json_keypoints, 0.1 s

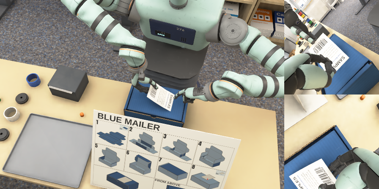R 426 7 918, -17 74 -65, 13 -64 -76, 20, tips 13 23 104, 18 55 105, 4 56 105. L 421 149 887, 1 -5 -100, -10 99 -5, 0, tips 27 -65 79, 24 -93 102, 5 -34 54. Base. Camera 954 142 1717, -52 -17 -84, -33 94 2
{"right": {"points": [446.6, -81.8, 995.5, 423.6, 20.0, 933.0, 428.6, -5.3, 902.6], "thumb": [13.0, 23.1, 104.1], "index": [17.9, 55.1, 105.3], "middle": [4.0, 56.0, 104.7]}, "left": {"points": [420.2, 154.7, 1007.0, 420.3, 159.0, 886.6, 422.3, 139.2, 887.6], "thumb": [27.3, -65.4, 79.5], "index": [24.0, -92.6, 102.0], "middle": [5.0, -33.8, 53.7]}, "base": [0.0, 0.0, 0.000]}

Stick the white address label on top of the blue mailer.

{"right": {"points": [447.4, -88.4, 980.1, 424.4, 13.4, 917.5, 429.4, -12.2, 886.9], "index": [18.4, 55.9, 104.9], "middle": [4.0, 56.5, 104.8]}, "left": {"points": [420.8, 145.5, 999.4, 420.8, 149.7, 879.1, 422.9, 129.9, 880.0], "thumb": [27.2, -65.4, 79.4], "index": [24.0, -92.4, 102.1], "middle": [4.9, -33.8, 53.5]}, "base": [-0.1, -0.1, 0.000]}
